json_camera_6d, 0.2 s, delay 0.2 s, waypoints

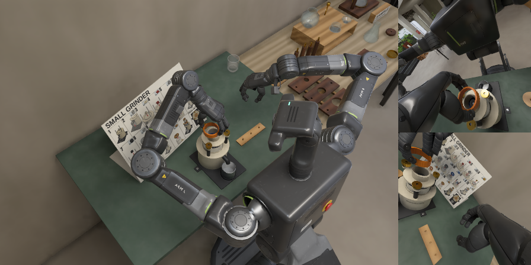R 211 -137 1407, 1 58 82, -94 -27 20, 26, tips 15 26 124, 24 67 125, 6 67 125, -10 40 66, -22 40 60. L 46 -15 1283, 1 58 81, -93 -30 23, 53, tips 15 -11 124, 24 -79 125, 6 -79 125, -10 -43 56, -22 -42 51. Base. Camera 2078, -1 -57 -82
{"right": {"position": [0.211, -0.137, 1.407], "rotation": [-0.335, 0.771, -0.541, -0.942, -0.270, 0.197], "gripper": 0.026, "thumb": [0.015, 0.026, 0.124], "index": [0.024, 0.067, 0.125], "middle": [0.006, 0.067, 0.125], "ring": [-0.010, 0.040, 0.066], "little": [-0.022, 0.040, 0.060]}, "left": {"position": [0.046, -0.015, 1.283], "rotation": [-0.378, 0.753, -0.538, -0.926, -0.303, 0.226], "gripper": 0.053, "thumb": [0.015, -0.011, 0.124], "index": [0.024, -0.079, 0.125], "middle": [0.006, -0.079, 0.125], "ring": [-0.010, -0.043, 0.056], "little": [-0.022, -0.042, 0.051]}, "base": [0.000, 0.000, 0.000]}

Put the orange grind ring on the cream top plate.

{"right": {"position": [0.211, -0.137, 1.407], "rotation": [-0.334, 0.772, -0.541, -0.942, -0.270, 0.197], "gripper": 0.025, "thumb": [0.015, 0.026, 0.124], "index": [0.024, 0.067, 0.125], "middle": [0.006, 0.067, 0.125], "ring": [-0.010, 0.040, 0.066], "little": [-0.021, 0.040, 0.059]}, "left": {"position": [0.055, -0.018, 1.304], "rotation": [-0.382, 0.757, -0.530, -0.924, -0.309, 0.225], "gripper": 0.038, "thumb": [0.016, -0.023, 0.123], "index": [0.023, -0.074, 0.125], "middle": [0.006, -0.073, 0.124], "ring": [-0.010, -0.043, 0.056], "little": [-0.021, -0.041, 0.052]}, "base": [0.000, 0.000, 0.000]}
